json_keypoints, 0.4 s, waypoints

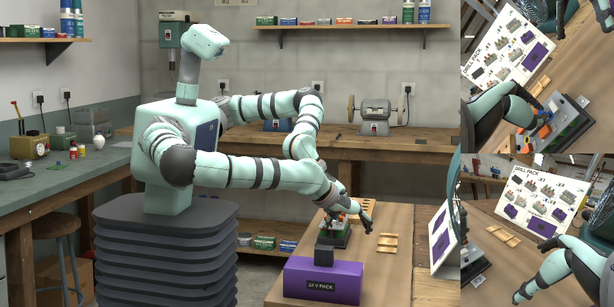R 559 -234 98, -9 50 -86, 99 17 0, 81, tips 13 -10 103, 18 89 104, 3 90 105. L 505 -74 83, 1 5 -100, -100 -1 -2, 3, tips 14 -27 104, 13 -48 106, 5 -37 56. Base. Camera 727 -1658 542, -31 93 -18, 95 31 0
{"right": {"points": [569.0, -293.8, 201.8, 509.1, -242.8, 98.1, 608.2, -225.6, 98.2], "thumb": [12.6, -10.3, 103.3], "index": [17.8, 89.0, 104.3], "middle": [3.4, 89.5, 105.3]}, "left": {"points": [503.1, -79.3, 202.5, 493.3, -73.9, 82.4, 516.5, -73.7, 82.8], "thumb": [13.6, -27.1, 104.3], "index": [13.2, -48.3, 106.1], "middle": [5.1, -37.5, 55.6]}, "base": [0.0, 0.0, 0.000]}

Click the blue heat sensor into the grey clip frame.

{"right": {"points": [569.0, -293.8, 201.7, 509.1, -242.8, 98.1, 608.2, -225.6, 98.1]}, "left": {"points": [502.9, -80.2, 200.3, 494.7, -74.8, 80.3, 514.7, -74.6, 80.6], "thumb": [13.5, -32.1, 103.1], "index": [13.6, -43.0, 104.6], "middle": [5.1, -37.5, 55.7]}}
